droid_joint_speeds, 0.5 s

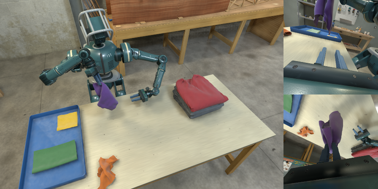R joints 103 29 -62 109 -85 100 -155, 413 -45 1195, 34 26 -90, -82 56 -15, 11. L joints 37 73 -72 104 -8 55 -122, 357 179 920, 5 -100 -7, -100 -5 0, 30. Torso joints 388. Base. Camera 1326 -28 1938, -68 20 -70, 29 96 0

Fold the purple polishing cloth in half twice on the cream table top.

[0.00, 0.01, 0.01, 0.00, 0.00, 0.01, -0.29, 0.94, 0.00, 0.00, 0.00, 0.00, 0.00, 0.00, 0.00, 0.73, 0.000, 0.000, 0.000, 0.000]
